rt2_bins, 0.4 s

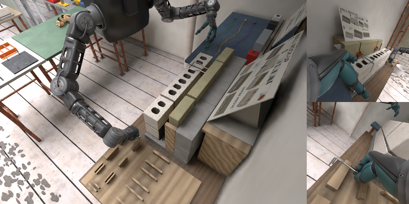R 439 -356 768, 1 0 -100, -22 98 0, 0, tips 16 41 124, 23 51 125, 6 49 125, -10 40 63. L 323 370 1040, -13 -70 -70, -96 27 -9, 96, tips 15 12 123, 21 -106 124, 4 -106 125, -13 -107 122. Base. Camera 905 -542 1672, -50 39 -78, 67 74 -6

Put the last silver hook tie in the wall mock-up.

0 125 131 135 128 128 124 255 128 127 129 128 129 128 128 129 129 128 129 127 128 128 128 128 128 128 0 128 128 128 128 128 128 128 128 128 128 128 128 128 128 128
